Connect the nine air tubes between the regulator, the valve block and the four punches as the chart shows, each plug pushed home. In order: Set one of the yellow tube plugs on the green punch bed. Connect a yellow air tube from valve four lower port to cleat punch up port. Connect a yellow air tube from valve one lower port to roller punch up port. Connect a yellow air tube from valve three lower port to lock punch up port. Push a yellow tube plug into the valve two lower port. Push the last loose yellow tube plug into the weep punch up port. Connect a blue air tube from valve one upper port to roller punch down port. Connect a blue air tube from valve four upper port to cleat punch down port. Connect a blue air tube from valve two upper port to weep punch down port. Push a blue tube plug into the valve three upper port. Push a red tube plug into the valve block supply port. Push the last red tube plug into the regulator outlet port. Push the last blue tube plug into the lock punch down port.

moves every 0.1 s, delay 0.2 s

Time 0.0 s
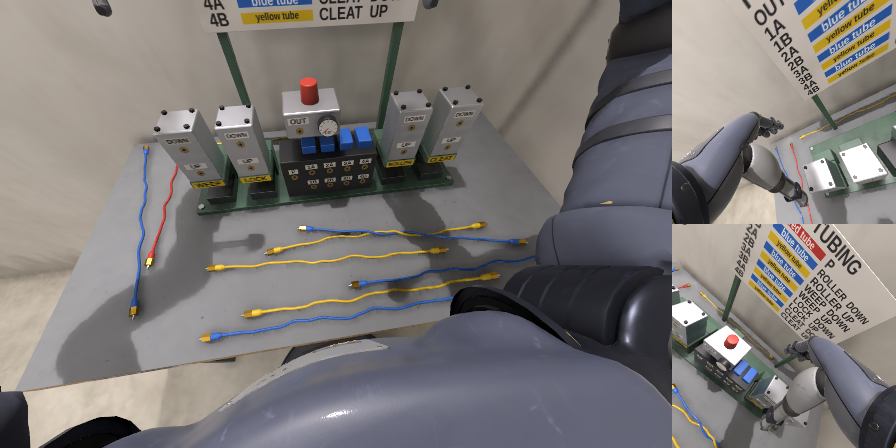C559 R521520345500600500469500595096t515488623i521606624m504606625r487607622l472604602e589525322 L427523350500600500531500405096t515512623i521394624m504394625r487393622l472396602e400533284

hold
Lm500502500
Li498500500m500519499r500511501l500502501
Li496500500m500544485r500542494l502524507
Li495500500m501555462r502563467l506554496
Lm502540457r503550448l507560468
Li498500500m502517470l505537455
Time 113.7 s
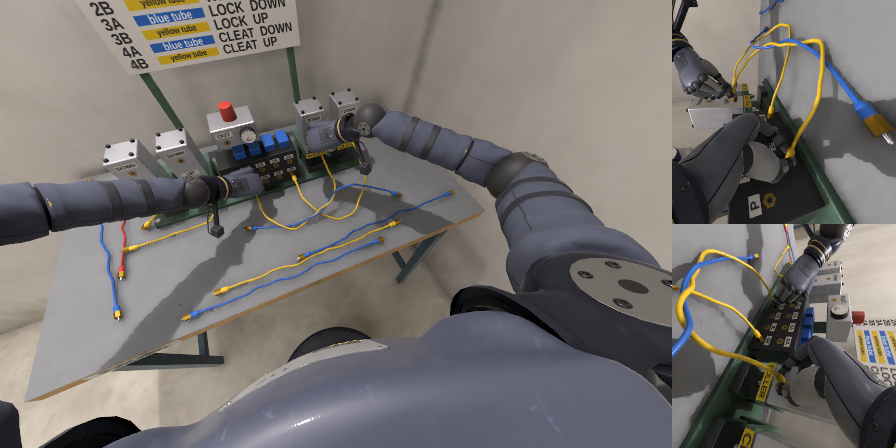C559 R486617385484575564403500477000t511536624i517558625m506545563r490543556l478542551e586580322 L436638363480574564404499471001t517465624i517443625m507455562r490457556l478458551e386553274

R501499495t505508498i501492498 L504499495t501488496i501509496
R500498498t502503499i501497499 L503499498t500496499i500503499
R499498500t500499500i501500500 L501499500t500501500i500499500
R499499501t500498500i500502500 L501499500t500502500i500498500
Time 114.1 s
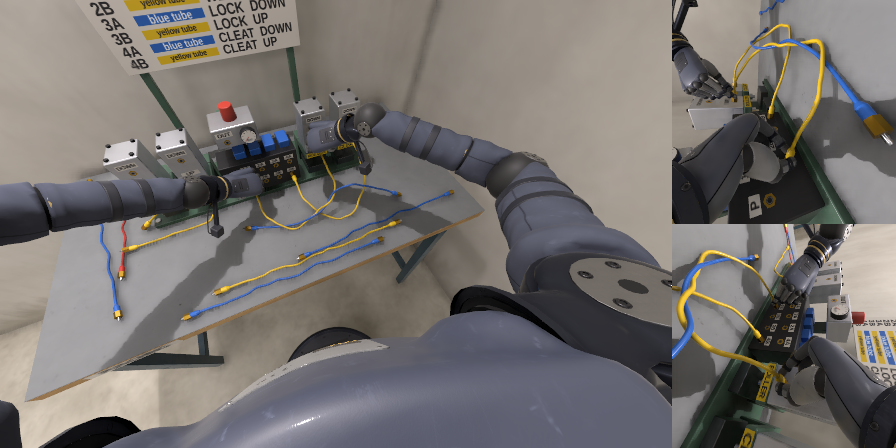C559 R486617385484575564403500476001t511536624i516559626m506545563r490543556l478542551e586581322 L436638363480574564404499472001t517465624i516443625m507455562r490457556l478458551e386553274

Rt500498500i500503500 Lt500503500i500497500
Rt500497500i500505500 L500500501t500503500i500496500
R500500500t501494500i499506500m500498503r500498503l500498503 Lt499506499i499493500m500501505r500500503l501502502
Rt503495500m500499504r500499503l500499503 Lt498504500m500501504r500501504l501502506
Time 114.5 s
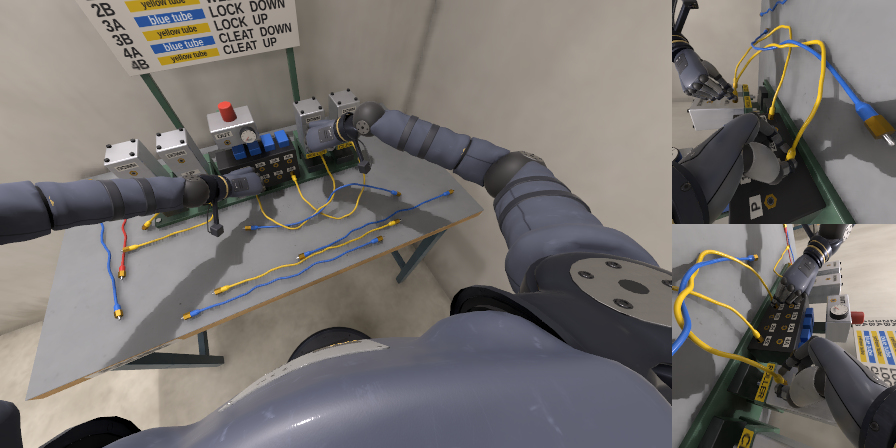C559 R486617386484575564403500476005t511533624i516561626m506545563r490543556l478542551e584581323 L436638364481575564404500472006t517469625i516440625m507455562r490457556l478458551e386553275

Rm500499508r500498506l501498506 Lm500501507r500502507l500501504
Rl500499504 Lm500500504r500501504l500501502
Rm500500503r500500502l500500503 Lm499499504r500499503l500500502
R500499499t501496500i500502500m500500502r500500502l500500502 L500499499t500502500i500497500m500500502r500500502
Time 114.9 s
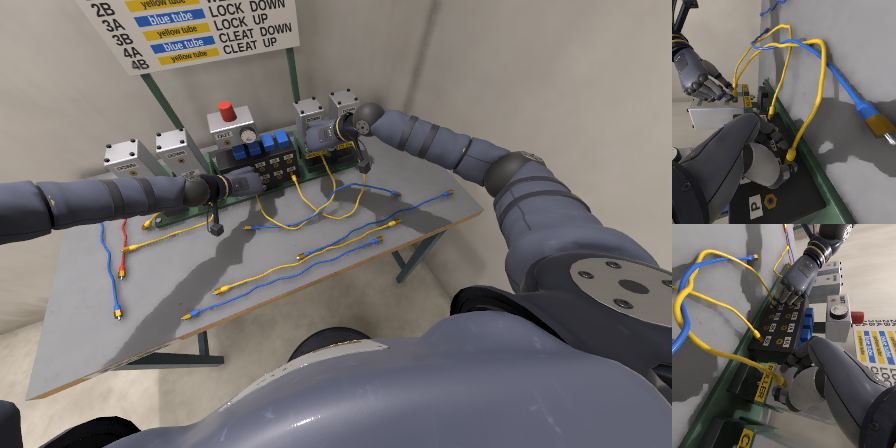C559 R486617386484575564403500476012t514528624i516567626m506543569r490541561l478540556e584581323 L436638364481575564404500472013t516473625i515434625m507456569r490459562l478460556e386553275

R502496496m500500502r500500502 L501495495m500500502r500500502
R503491493 L502489491m500500502l500500502
R503485488t500499500m500500502r500500502l501500501 L503484485m500500502r500501501
R504483484500501500500 L503481481500498500500r500501501
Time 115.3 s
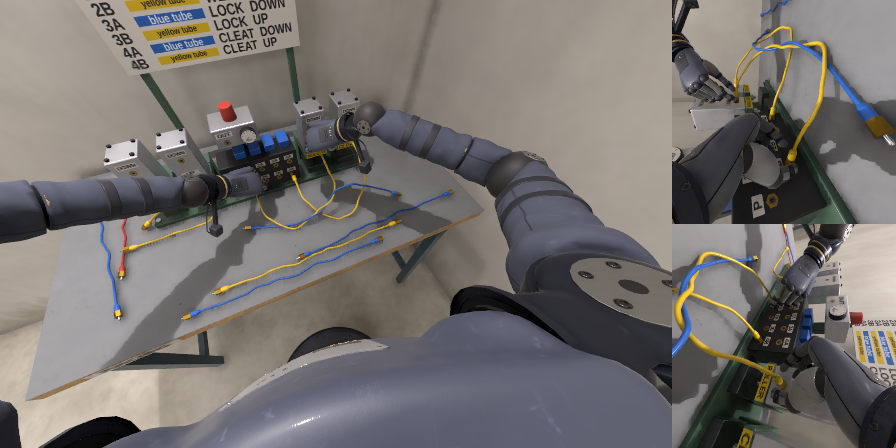C559 R486616385484575564403500476016t515525624i516569626m506543572r490541564l478540558e585580323 L436636363481575564404500472016t515475625i515431625m507456572r490459564l478460557e386552274

R507487483500504500500 L502482479500494500500m500500502r500501501l501500501
R510493484501507500500l500499501 L502486478500491501500
R513499486501509500500 L501489479501488501500
R516502488501511499500 L499490480501486501500e496490494
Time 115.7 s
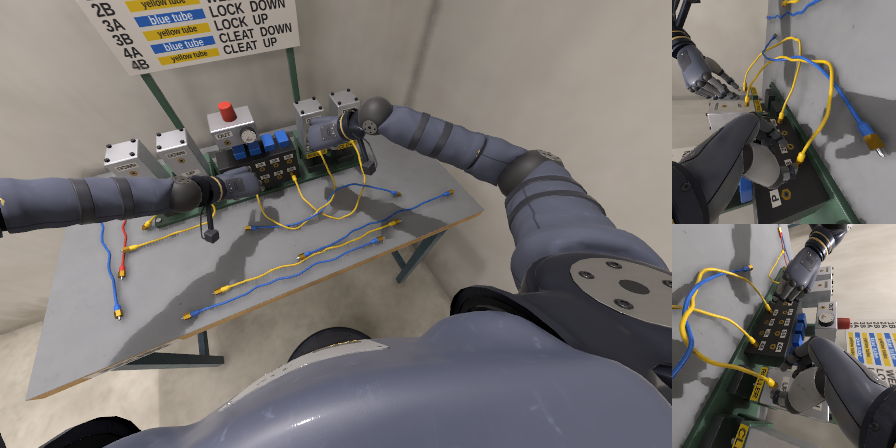C559 R489610379487575565402500480017t515524624i516569626m506543574r490541565l479540559e589578322 L437629355477574563406500466017t515475625i515431625m507456574r490460566l479461559e383545271

R516503488501512499500 L498490480500486501500e496494494
R516503487501512499500 L499490480500486502500e495502493
R516503487501513499500 L498491480500486502500e493508492
R516502488501513499500 L498490481501486502500e493508493
